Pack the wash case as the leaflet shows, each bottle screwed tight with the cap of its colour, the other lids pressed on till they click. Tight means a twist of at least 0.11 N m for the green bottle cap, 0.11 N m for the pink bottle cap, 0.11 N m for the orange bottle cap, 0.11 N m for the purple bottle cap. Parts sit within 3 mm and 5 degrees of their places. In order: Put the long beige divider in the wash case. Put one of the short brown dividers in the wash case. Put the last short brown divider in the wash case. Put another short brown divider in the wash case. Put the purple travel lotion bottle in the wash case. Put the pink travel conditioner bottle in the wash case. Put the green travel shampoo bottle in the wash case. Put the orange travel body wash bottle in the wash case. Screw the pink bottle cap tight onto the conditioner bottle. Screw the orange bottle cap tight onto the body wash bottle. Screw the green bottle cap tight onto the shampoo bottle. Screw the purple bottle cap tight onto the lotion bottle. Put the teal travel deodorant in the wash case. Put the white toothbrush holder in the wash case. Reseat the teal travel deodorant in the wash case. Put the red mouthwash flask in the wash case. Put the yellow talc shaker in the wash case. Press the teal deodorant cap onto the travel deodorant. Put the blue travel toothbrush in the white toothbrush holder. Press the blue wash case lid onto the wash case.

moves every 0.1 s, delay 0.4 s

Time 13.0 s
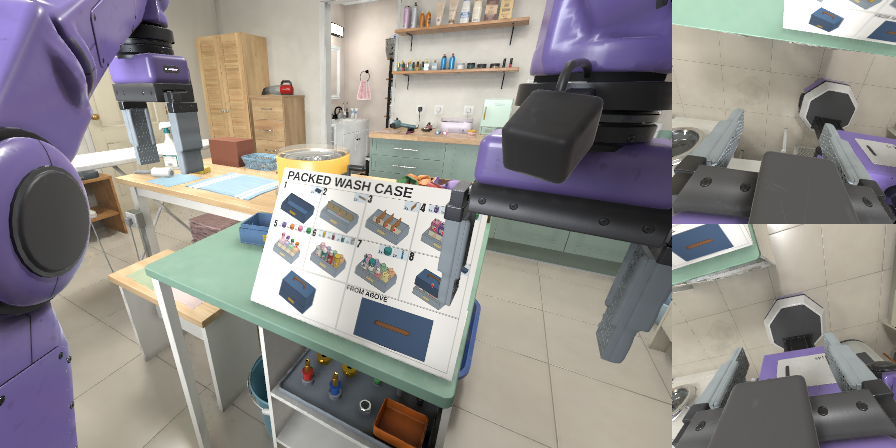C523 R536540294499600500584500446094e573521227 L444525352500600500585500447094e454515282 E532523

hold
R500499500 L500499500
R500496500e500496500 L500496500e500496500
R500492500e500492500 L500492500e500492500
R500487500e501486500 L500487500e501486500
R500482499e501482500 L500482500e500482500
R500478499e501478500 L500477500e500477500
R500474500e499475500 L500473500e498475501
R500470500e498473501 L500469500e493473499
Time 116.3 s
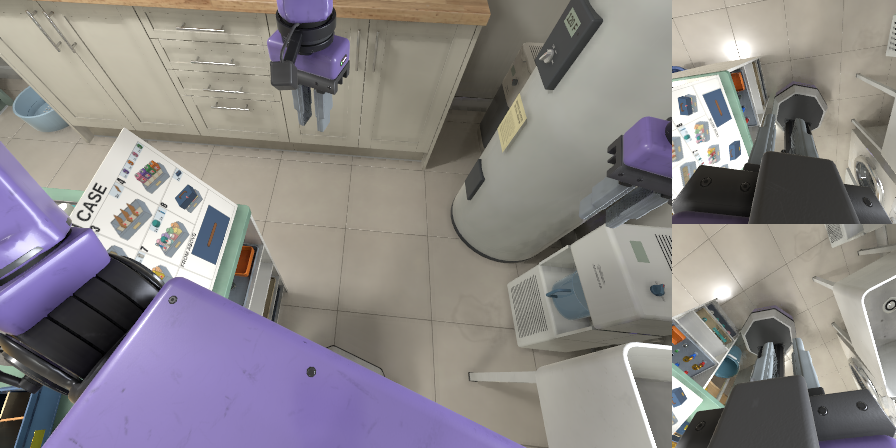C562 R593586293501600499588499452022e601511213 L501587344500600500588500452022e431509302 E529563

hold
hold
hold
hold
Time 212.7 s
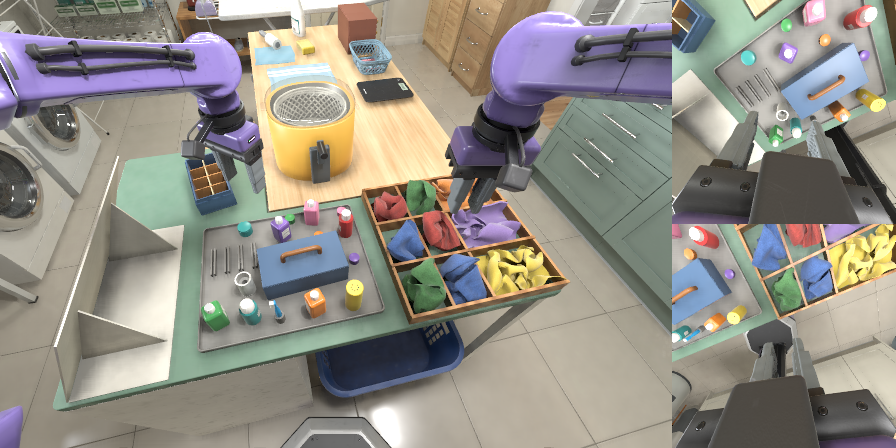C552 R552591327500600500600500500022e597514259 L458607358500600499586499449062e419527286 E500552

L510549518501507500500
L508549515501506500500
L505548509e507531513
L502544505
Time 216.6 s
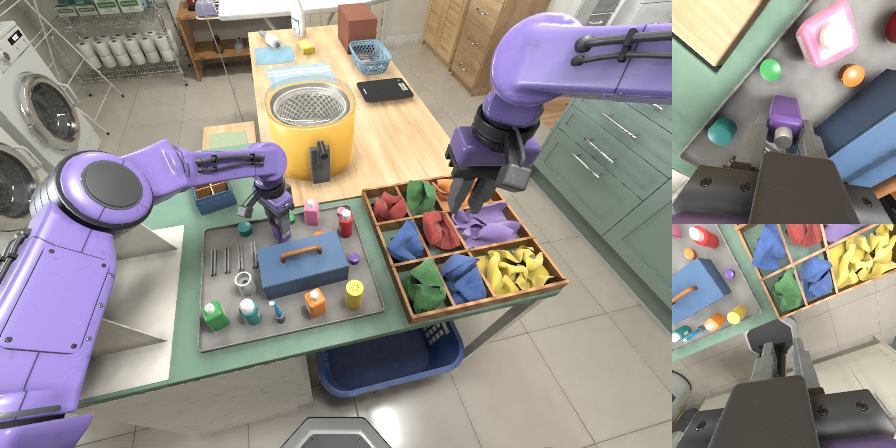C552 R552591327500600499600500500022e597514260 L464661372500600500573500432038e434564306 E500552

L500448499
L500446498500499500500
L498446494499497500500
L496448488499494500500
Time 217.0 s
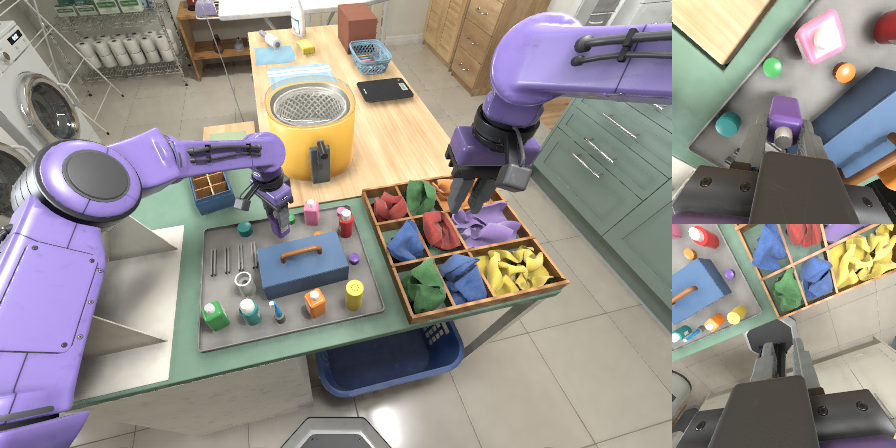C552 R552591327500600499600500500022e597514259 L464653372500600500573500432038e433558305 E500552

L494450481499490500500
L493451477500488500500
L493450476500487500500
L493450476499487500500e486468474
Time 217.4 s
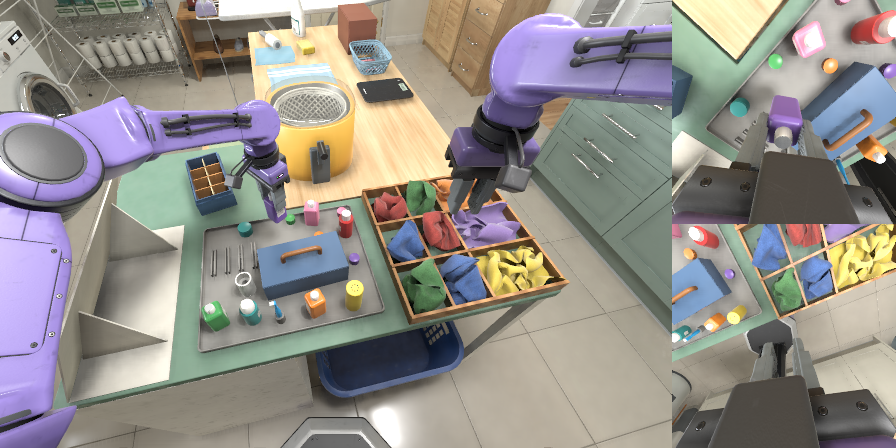C552 R552591327500600499600500500022e597514260 L464635372500600501574500433038e429548302 E500552

L492451475499486500500
L491455473499486500500
L489461469499484500500
L486470462499483500500
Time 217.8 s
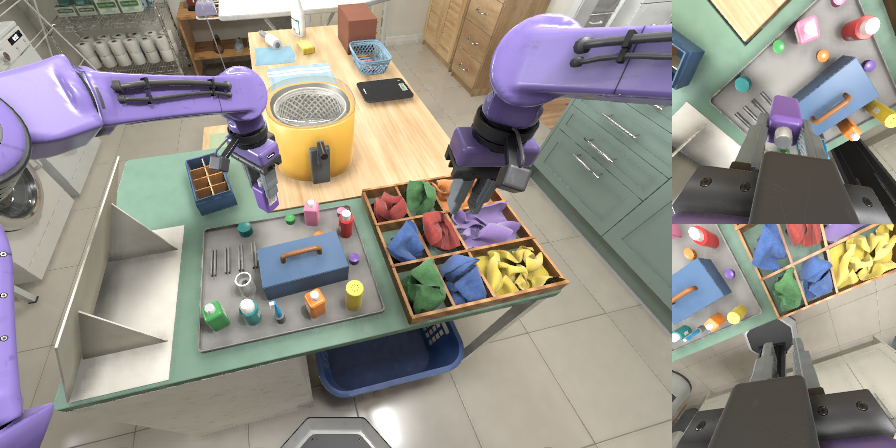C552 R552591327500600499600500500022e597514260 L462618365500600501582500442038e425535294 E500552

L483477456499481500500
L482482452499480500500
L481485452499479500500e481480456
L482486455499480500500e483484458
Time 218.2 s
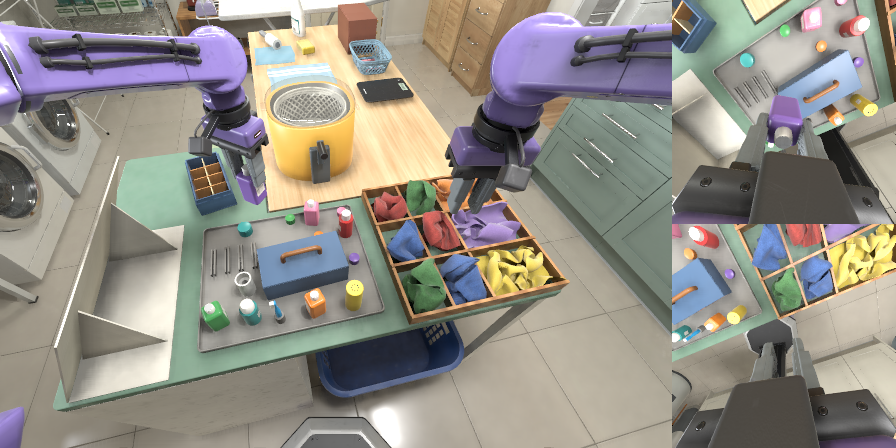C552 R552591327500600499600500500022e597514260 L459602356500600501590500457038e420524284 E500552

L483487460499482500500e485487461
L486489468499485500500e490490467
L489492475499489500500e493493475
L494496485
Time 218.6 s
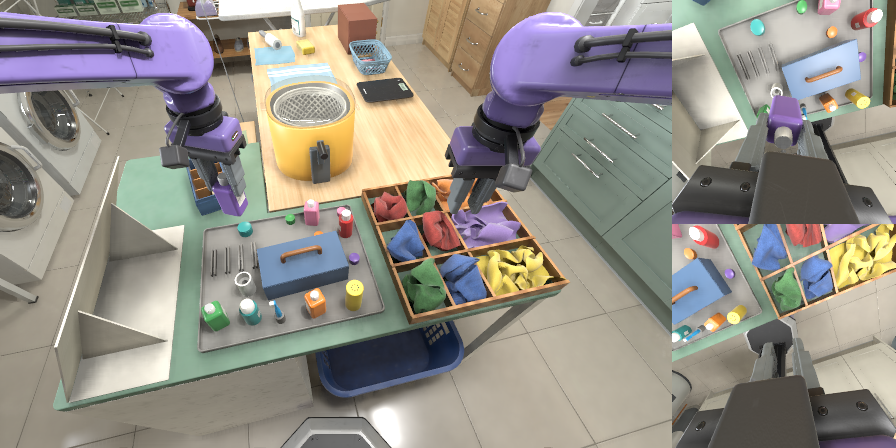C552 R552591327500600499600500500022e597514260 L453595341500600501598500479038e414515270 E500552

hold
L499500498500499500500
hold
hold
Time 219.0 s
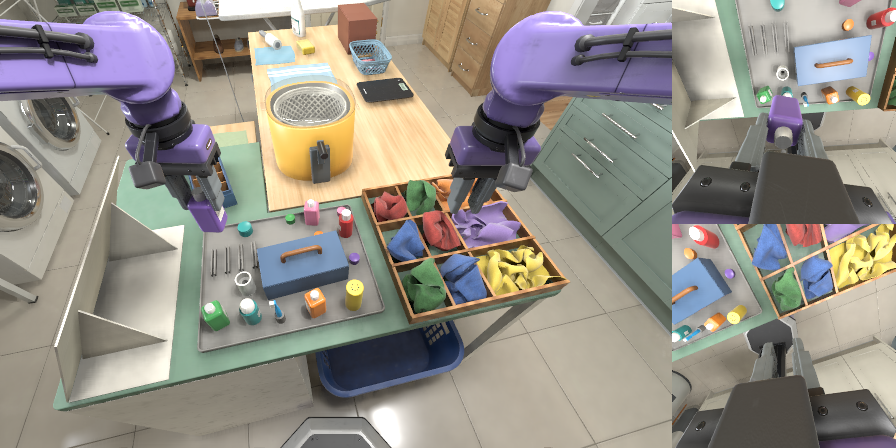C552 R552591327500600499600500500022e597514260 L448591329501600501600499497038e410511258 E500552

L500499500
hold
B500500501
B500500509
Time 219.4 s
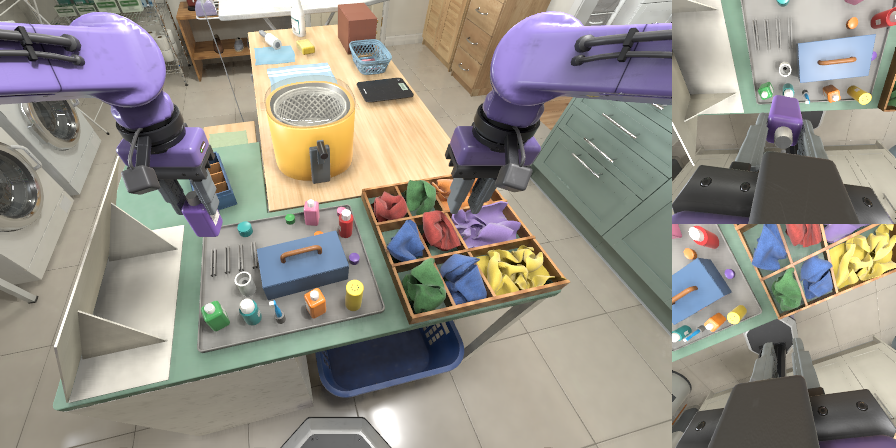C552 R552591327500600499600500500022e597514259 L447591327501600500600499499038e409511256 E500552

B500500523
R499500500 B500500540
L497500499 B500500554
R497499500 L497500499500499500500 B500500564
B500500570
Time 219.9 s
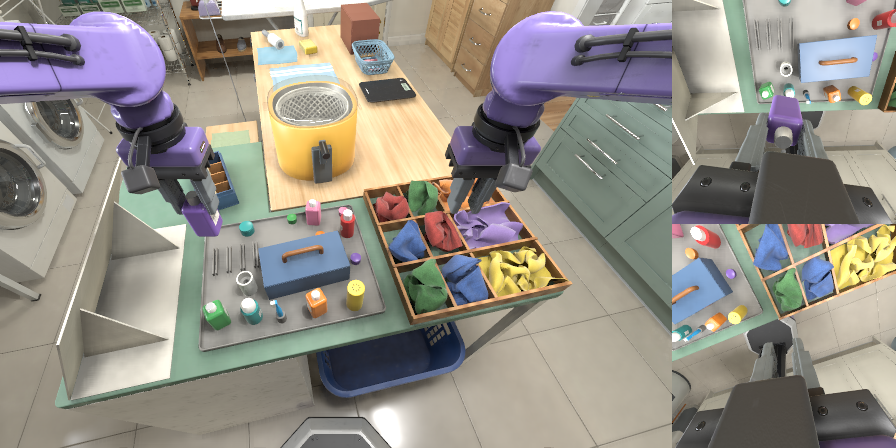C552 R552591327500600499600500500022e597514259 L447591327500600500600500499038e409511257 E500552

R499500500 L499499499 B500500572
L500499499 B500500569
B500500561
B500500550
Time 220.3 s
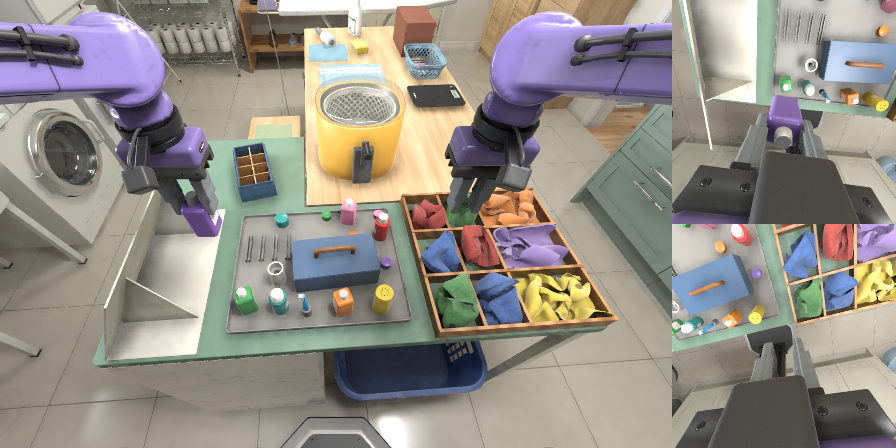C552 R552591327500600499600500500022e598514257 L447591327500600500600500500038e410511258 E500552

B500500536
R502500499 L502500500 B500500520
hold
R503500499 L503499501
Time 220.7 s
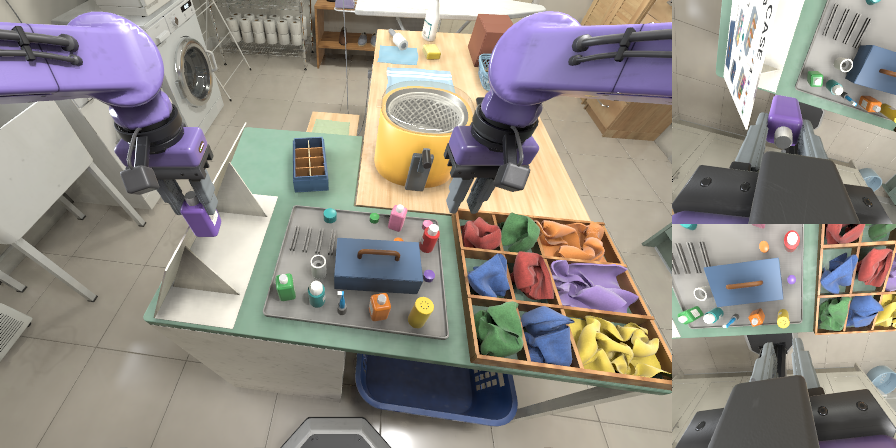C552 R552591327500600499600500500022e597514258 L447591327500600500600500500038e410511257 E500552

hold
L501499500500501500500
hold
hold
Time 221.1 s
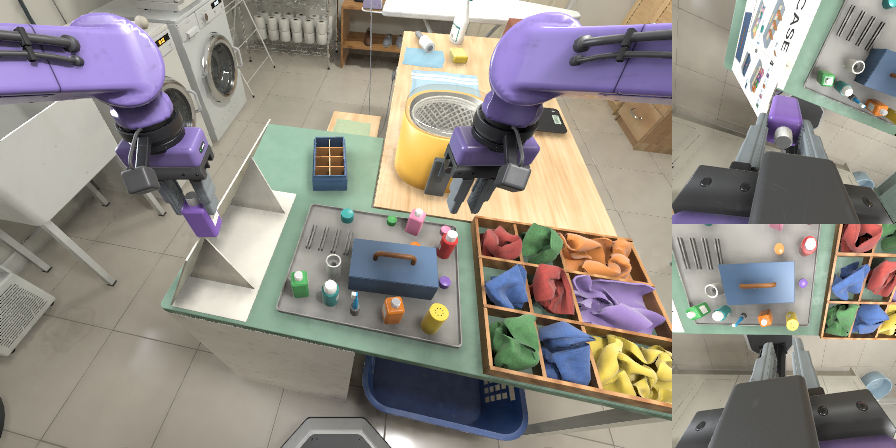C552 R552591327500600499600500500022e597514260 L447591327500600500600500500038e410511256 E500552

hold
hold
R501504507500502500540
R501508515500504500500
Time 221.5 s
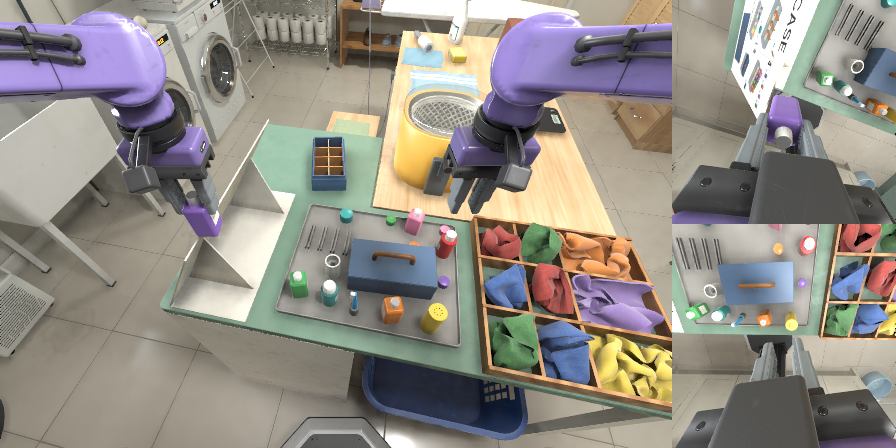C552 R552591327500600499600500500022e597514260 L448591327500600500600500500038e410511256 E500552

R502515525500507500500
R502520533500510500500
R503525540500512500500
R503528545500513500500e483516537
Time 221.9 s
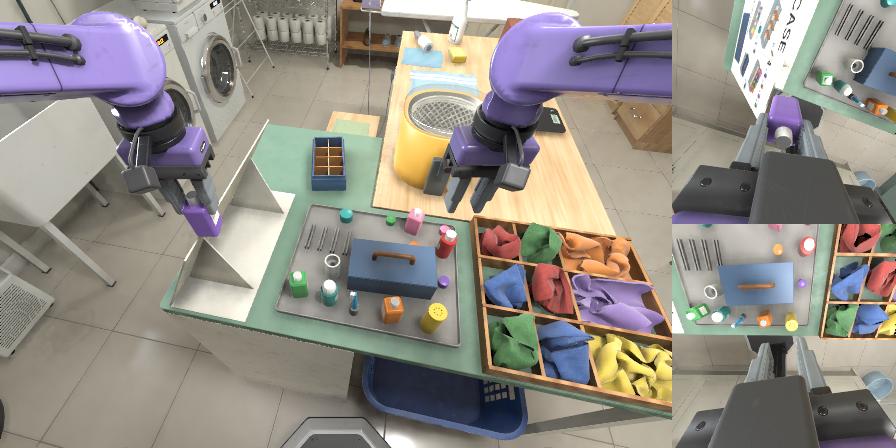C552 R552591328500600499600500498045e596514260 L447591327500600500600500499038e409511256 E500552

R504529547501514500500e483520539
R504529548501514500500e482523538
R504529548501515500500e481525537
R504530548501515500500e480529537
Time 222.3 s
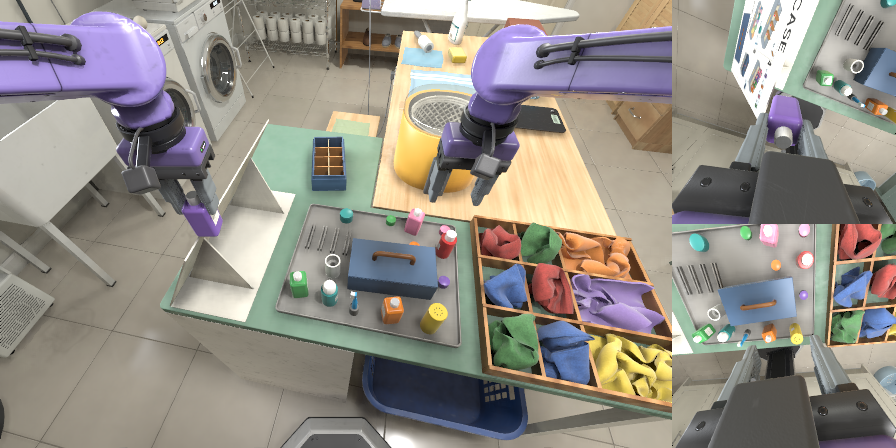C552 R553598340500600499599500487062e592516269 L448591327500600500600500499038e410511256 E500552

R503531547501514500500e480532536
R502534545501513500500e479536534
R500539540501511500500e480538532
R499545534501510500500e482541528
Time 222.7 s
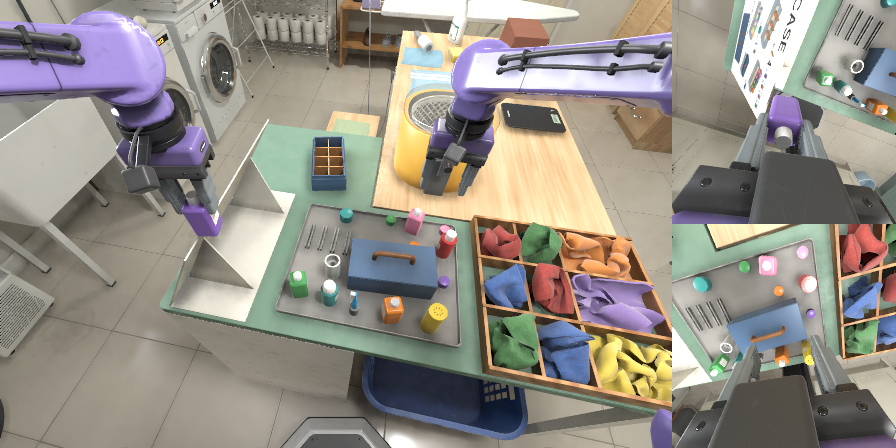C552 R554608356500600498595500470062e585523282 L447591327500600500600500499038e410511256 E500552

R498549528502508500500e484542525
R499551523502507500500e486542521
R499549515e489537516
R500546508501503500500e493531512
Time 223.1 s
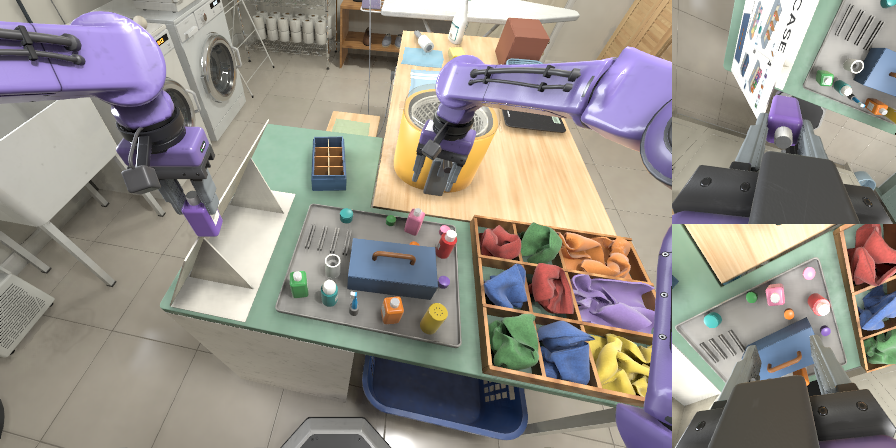C552 R555620371500600498590499456062e578536294 L448591327500600500600500499038e410511256 E500552

R500538503
R501529501
R500517500
hold
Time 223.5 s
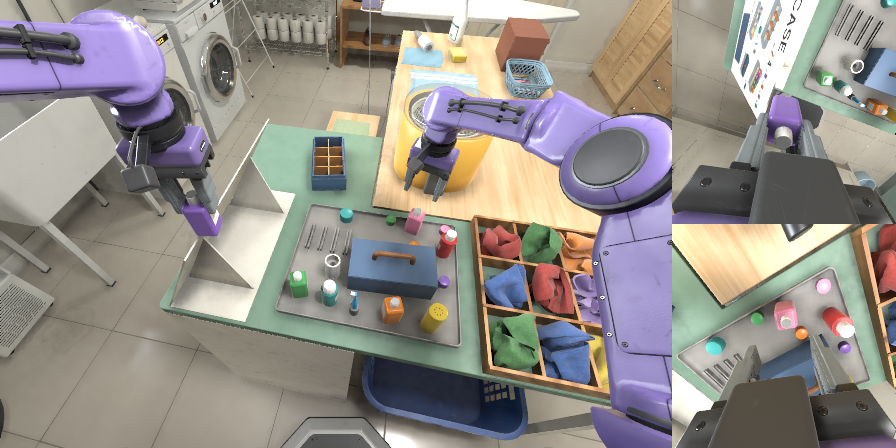C552 R555637378500600499586500450062e573550302 L447590327500600500600500499038e410511256 E500552

hold
hold
hold
R501503500
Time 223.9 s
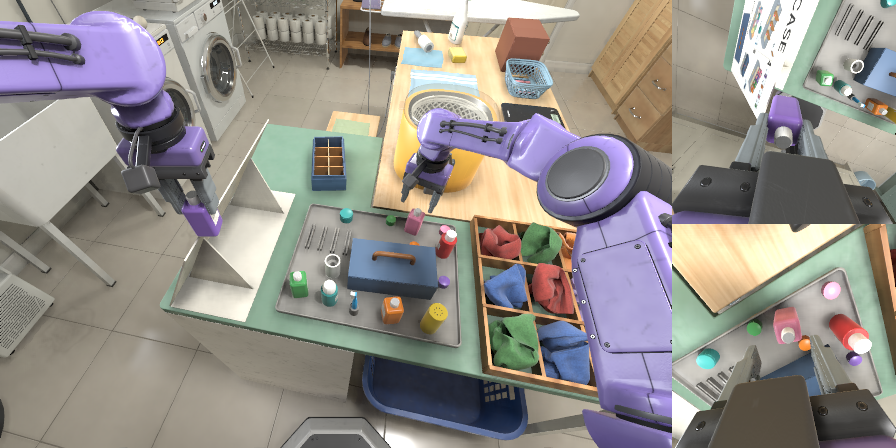C552 R555647379500600499586500449062e572557304 L447591327500600500600500499038e410511256 E500552

R502506500500499499500
R503511499
R503514499500498499500
R502518499
R502519500
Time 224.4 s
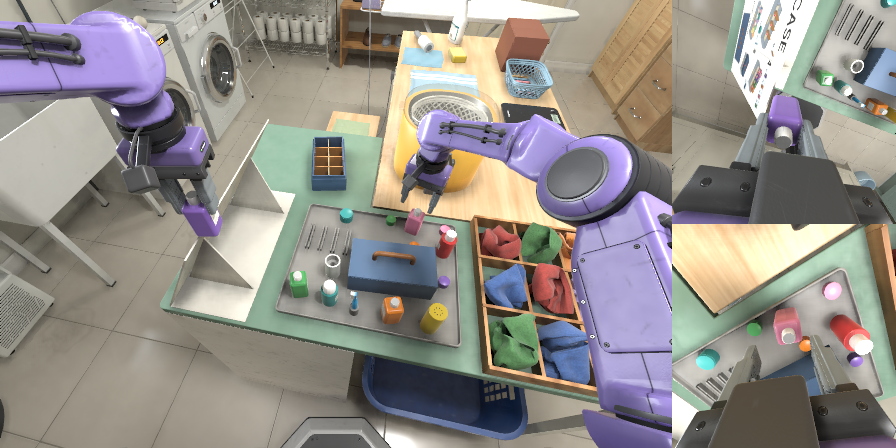C552 R555647379500600499586500449062e572557305 L448591327500600500600500499038e410511256 E500552

R502520500
R501518500
R501515499
R500510500
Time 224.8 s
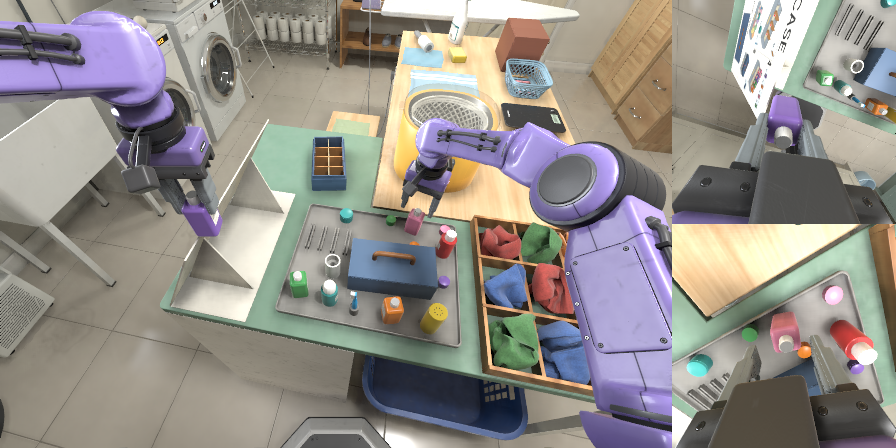C552 R556652378501600499587499450062e571560305 L448591327500600500600500499038e410511256 E500552

R501506500
hold
hold
hold
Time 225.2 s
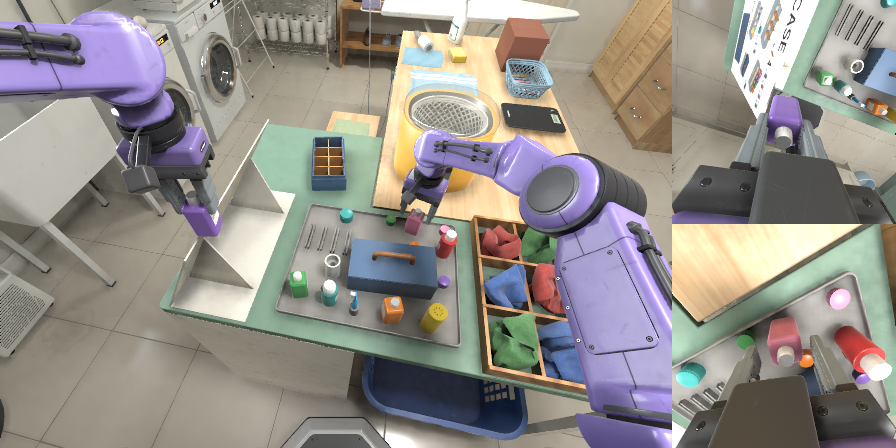C552 R556658378501600499587499451062e571564306 L448591327500600500600500499038e410511256 E500552

R500500499500500500460
R500499500500500500460
R500499500500500500460
R500499500500500500490
R500500499500500500490
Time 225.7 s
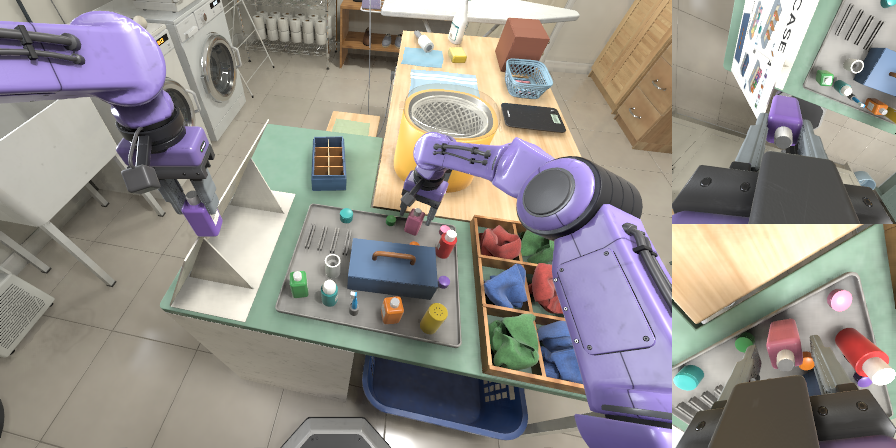C552 R556660378501600499587499450062e570565306 L448591327500600500600500499038e410511256 E500552

R500500499501500500490
hold
R500499500500500500500
hold
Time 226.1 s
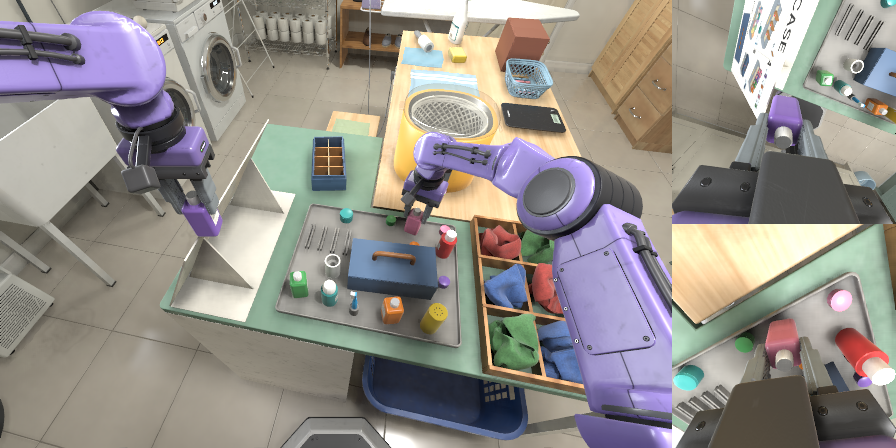C552 R556660378501600499587499451038e570565306 L447591327500600500600500499038e410511256 E500552

hold
hold
hold
hold
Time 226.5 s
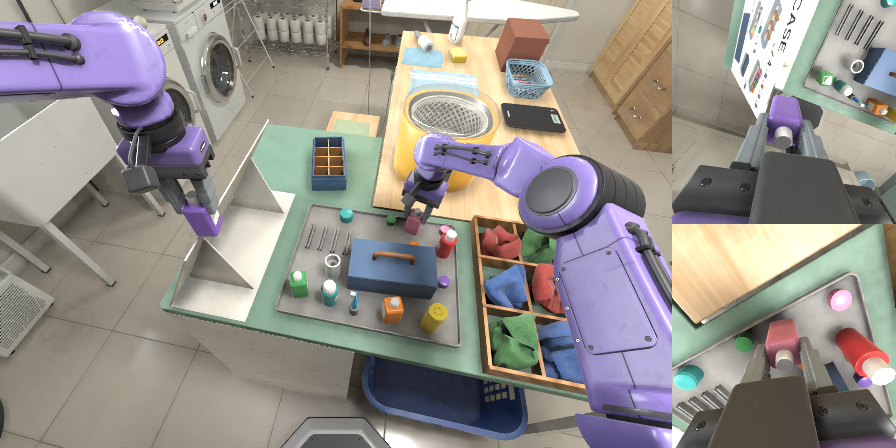C552 R556660378501600500587499451038e571565306 L448591327500600500600500499038e410511256 E500552

hold
R500492500
R500484500 L500499500
R500471500 L500498501
R500461499 L500496501
R500451498 L501496501
